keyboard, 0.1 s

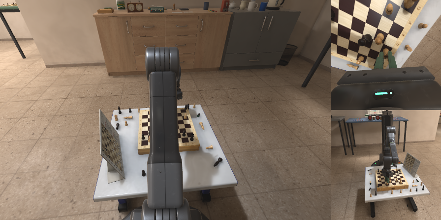R 45 586 792, 0 100 0, -58 0 82, 12. Base. Camera 1075, 0 61 79, 100 0 0

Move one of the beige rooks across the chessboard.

> f2 z13
